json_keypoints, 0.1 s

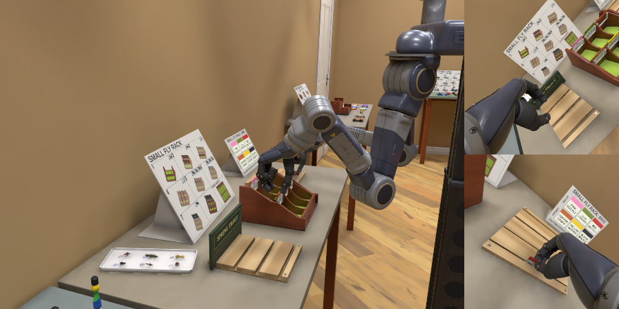R 478 -276 51, 6 1 -100, 100 1 6, 0, tips 15 40 124, 24 53 125, 6 53 125, -10 41 64, -21 39 58. L 376 393 219, 0 0 -100, -97 24 0, 24, tips 15 -27 124, 23 -66 126, 7 -66 125, -10 -40 66, -22 -39 59. Base. Camera 112 1344 576, 37 -89 -26, -93 -38 0
{"right": {"points": [470.1, -276.9, 170.3, 467.8, -276.3, 49.9, 487.8, -276.0, 51.2], "thumb": [15.2, 40.0, 124.2], "index": [24.0, 52.8, 125.3], "middle": [6.5, 53.2, 125.0], "ring": [-9.6, 40.5, 64.1], "little": [-21.0, 39.3, 58.1]}, "left": {"points": [375.8, 393.1, 339.4, 355.0, 398.3, 219.4, 397.4, 387.7, 219.5], "thumb": [14.9, -27.3, 124.4], "index": [23.5, -66.1, 125.6], "middle": [6.6, -66.0, 125.5], "ring": [-9.6, -40.1, 66.0], "little": [-21.7, -39.3, 59.3]}, "base": [0.0, 0.0, 0.000]}

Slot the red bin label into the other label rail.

{"right": {"points": [470.1, -276.5, 182.8, 467.9, -275.9, 62.4, 487.8, -275.6, 63.7], "thumb": [17.1, 55.8, 117.5], "index": [22.0, 43.8, 122.3], "middle": [5.5, 45.2, 121.0], "ring": [-9.5, 40.6, 61.1], "little": [-20.9, 39.2, 56.2]}, "left": {"points": [375.9, 393.0, 339.5, 354.8, 398.3, 219.4, 397.7, 387.6, 219.6], "thumb": [14.8, -26.7, 124.4], "index": [22.8, -66.7, 125.6], "ring": [-9.6, -40.0, 65.5], "little": [-21.6, -39.3, 59.4]}, "base": [0.1, 0.0, 0.000]}
